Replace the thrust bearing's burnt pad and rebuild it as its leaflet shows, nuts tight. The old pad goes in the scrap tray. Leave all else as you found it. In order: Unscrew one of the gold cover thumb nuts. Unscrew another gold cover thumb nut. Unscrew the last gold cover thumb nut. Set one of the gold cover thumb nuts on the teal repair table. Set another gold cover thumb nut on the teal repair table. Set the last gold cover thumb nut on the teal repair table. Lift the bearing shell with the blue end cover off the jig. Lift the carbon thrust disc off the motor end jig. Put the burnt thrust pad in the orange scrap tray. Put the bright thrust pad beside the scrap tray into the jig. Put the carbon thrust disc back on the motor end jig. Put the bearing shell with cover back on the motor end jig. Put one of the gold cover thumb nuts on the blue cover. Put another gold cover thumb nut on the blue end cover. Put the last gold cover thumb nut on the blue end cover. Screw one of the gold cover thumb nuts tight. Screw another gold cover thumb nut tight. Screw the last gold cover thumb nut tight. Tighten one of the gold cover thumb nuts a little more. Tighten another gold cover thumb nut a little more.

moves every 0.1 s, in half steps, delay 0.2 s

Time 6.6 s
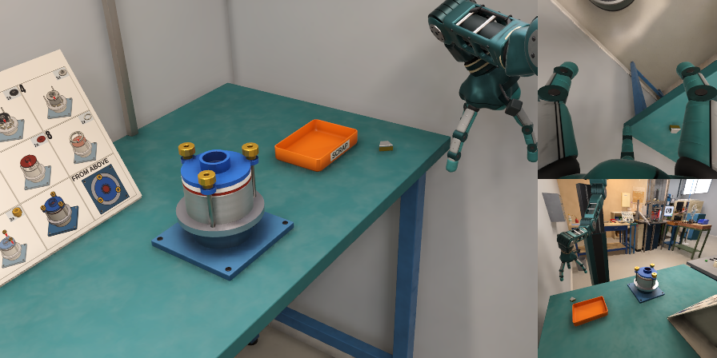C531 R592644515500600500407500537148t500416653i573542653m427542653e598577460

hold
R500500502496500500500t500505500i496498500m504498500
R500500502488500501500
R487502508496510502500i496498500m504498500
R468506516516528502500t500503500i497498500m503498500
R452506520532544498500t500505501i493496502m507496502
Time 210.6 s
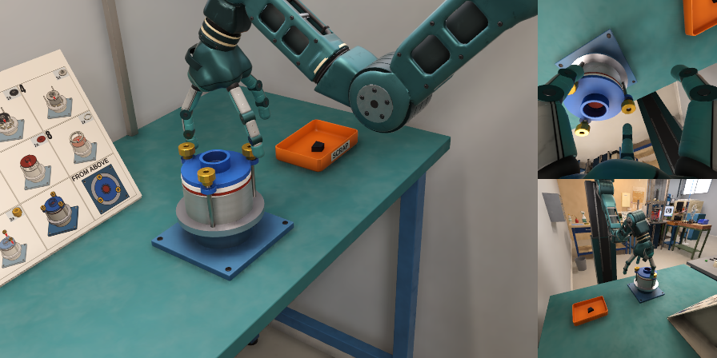C531 R488619489517599499598483494136t500424653i566538653m434538653e542591454

R473502449t500496499
R457502463t500492498
R446500491t500492498
R469500524t500498500
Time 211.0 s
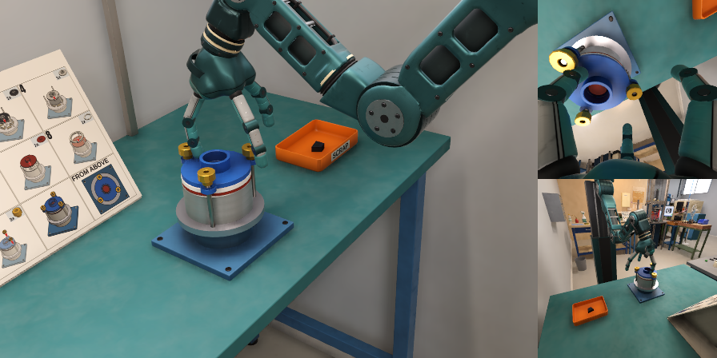C531 R483619479517599499598483494136t500424653i566538653m434538653e540592449

R500500546t500501501
R513500539
R510498519
Rt500507501
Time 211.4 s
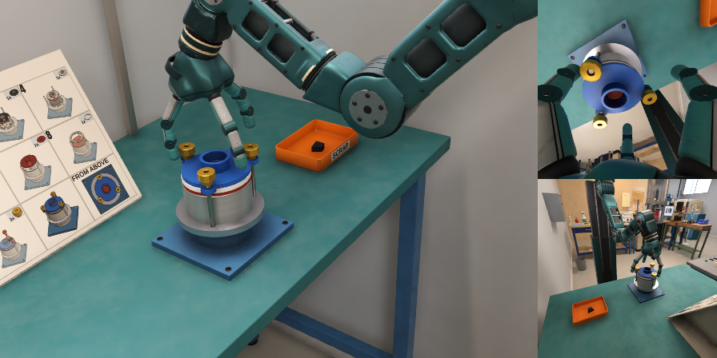C531 R479619484517599499598483495140t500418651i566538653m434538653e537588453

Rt500509502
R502500504t500510502
R490496503t500510502
R478488501t500511502
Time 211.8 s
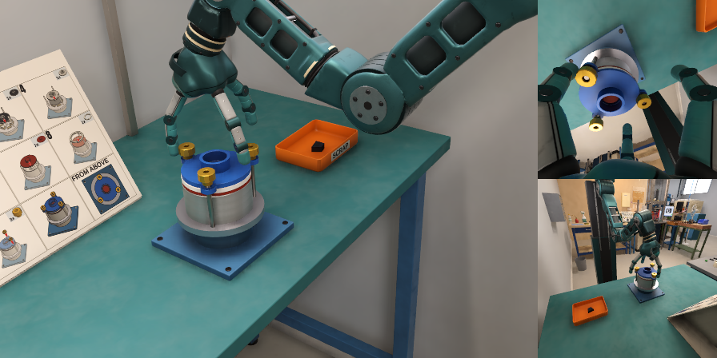C531 R479619485517599499598483495140t500418651i566538653m434538653e537588453

R482476500t500509502
R493468493t500505501
R508462469t500499500
R523464441t500496499
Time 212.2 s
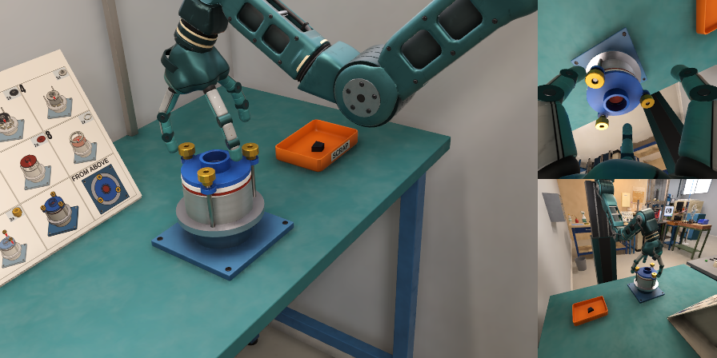C531 R476615485517599499598483494133t500428653i566538653m434538653e534585454

R535476421t500495499
R538488417
R537510421t500498500
R530530434
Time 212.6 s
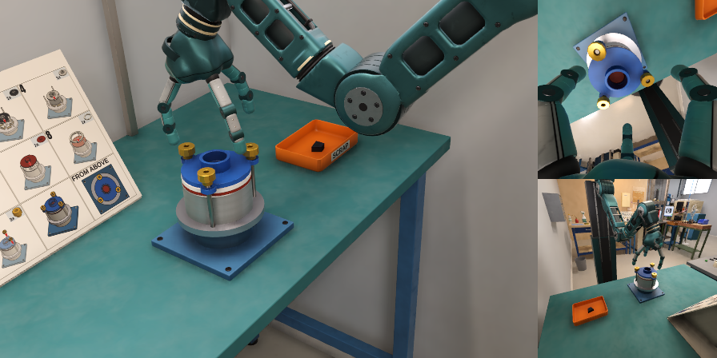C531 R481609473516599499598484494135t500425653i566538653m434538653e537590447

R519542459
R510540485
R516524498
R525508503
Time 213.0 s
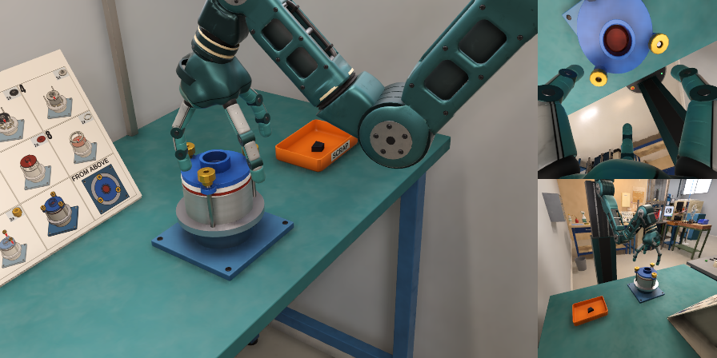C531 R486615461517599499598483494136t500423653i566538653m434538653e543596441

R528500515
R528500527
R537502522
R543502505t500508502
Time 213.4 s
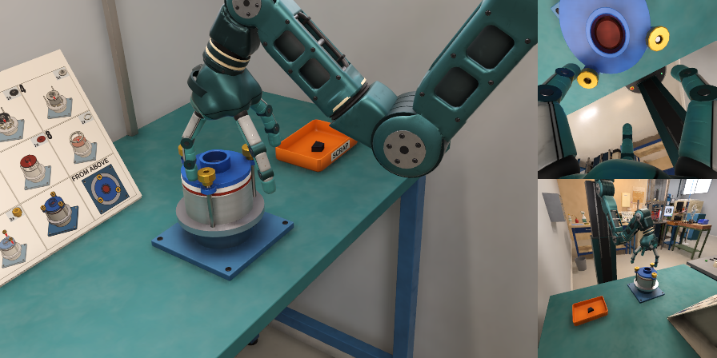C531 R490617463516599499598484494140t500417651i566538653m434538653e546598441

R532502482t500509502
R513502462t500510502
R494502450t500507501
R481502446
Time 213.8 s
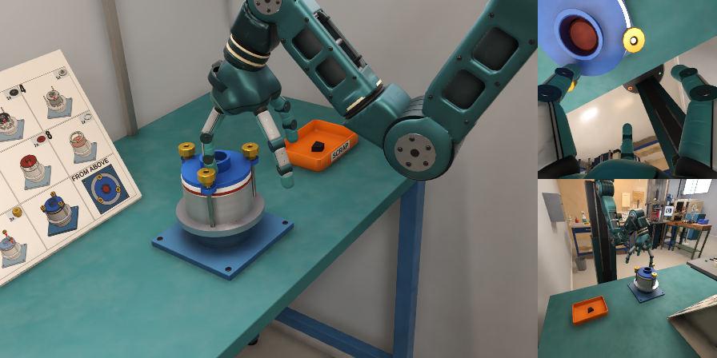C531 R497617464516599499598484492136t500424652i566538653m434538653e550600440

R466502466t500496500
R459500493t500493499
R474500519t500494499
R498500536t500494499
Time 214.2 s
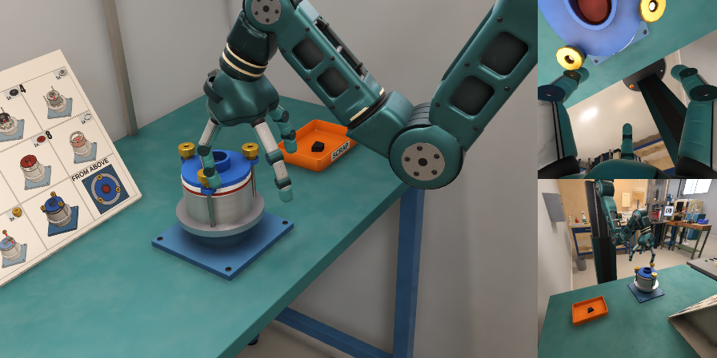C531 R492618455517599499598483494133t500429654i566538653m434538653e547599437

R512500547t500495499
R516500550
R530500534t500508502
R542500511t500510503
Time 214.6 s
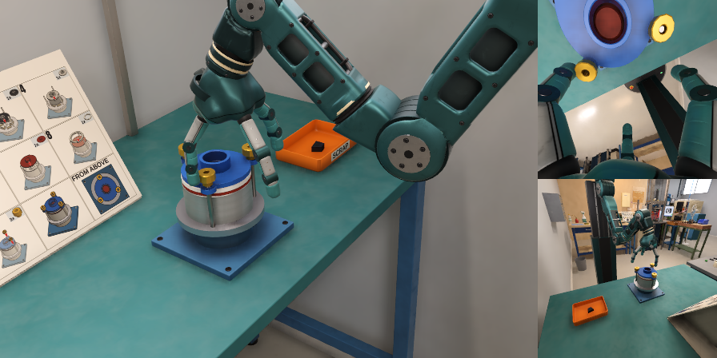C531 R491618461517599499599483496143t500414650i566538653m434538653e547598441

R532500482t500511503
R513500460t500512503
R496500448t500508502
R481502444
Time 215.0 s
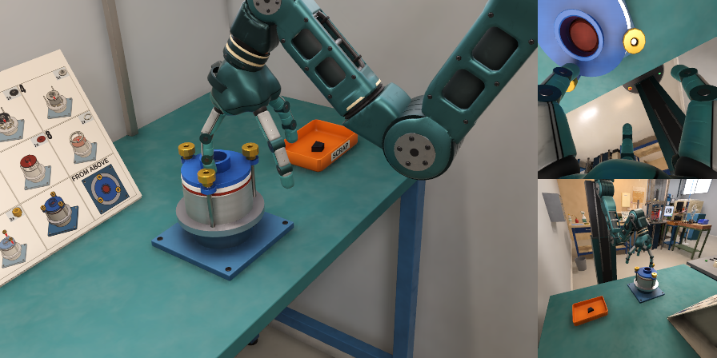C531 R497617463516599499598484491134t500427653i566538653m434538653e550600440

R466502466t500495500
R457502493t500493499
R472500522t500493499
R497500539t500494498
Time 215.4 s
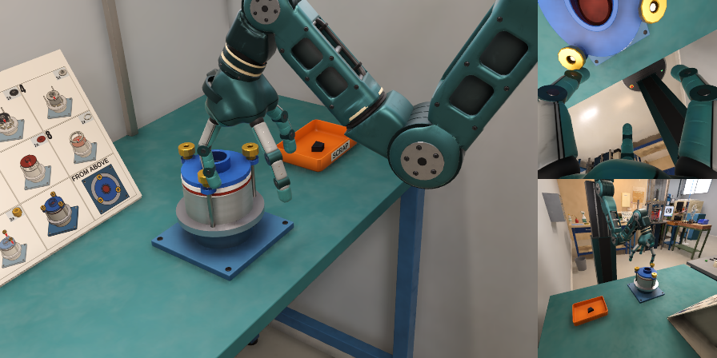C531 R491618455517599499598483494133t500429654i566538653m434538653e547599437

R510500547t500495498
R518500546
R532500530t500506501
R541502509t500508502
